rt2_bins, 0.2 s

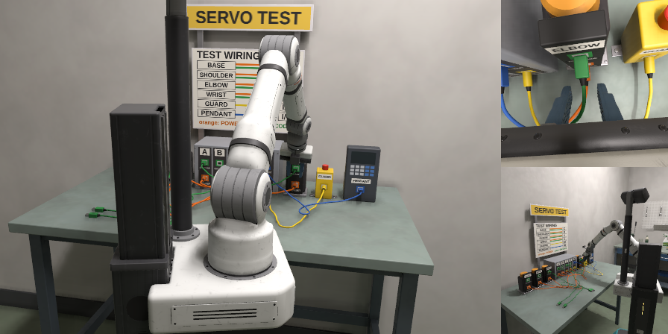R 313 626 112, 8 43 -90, 95 -30 -6, 34. Base. Camera -16 -860 557, 11 96 -27, 99 -10 2

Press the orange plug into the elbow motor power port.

0 130 137 112 128 123 128 176 128 128 128
